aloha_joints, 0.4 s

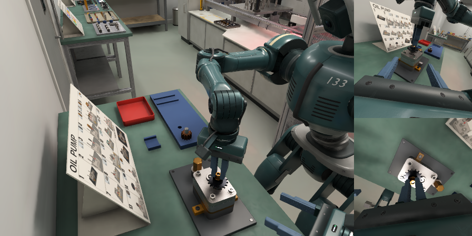R joints 96 -1 -86 71 -85 96 -151, 468 75 147, 0 1 -100, 68 -73 -1, 12. L joints 67 92 -92 123 8 32 -119, 395 220 138, 45 -88 -13, -89 -45 -1, 75. Torso joints 369. Base. Camera 725 446 631, -29 -76 -57, -93 37 -2
[1.169, 1.604, -1.609, 2.141, 0.131, 0.553, -2.079, 0.68, 1.684, -0.015, -1.494, 1.234, -1.486, 1.669, -2.636, 0.11, 0.369, 0.000, 0.000, 0.000]

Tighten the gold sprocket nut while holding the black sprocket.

[1.166, 1.550, -1.603, 2.142, 0.144, 0.499, -2.089, 0.68, 1.687, -0.018, -1.503, 1.228, -1.483, 1.662, -2.316, 0.05, 0.369, 0.000, 0.000, 0.000]
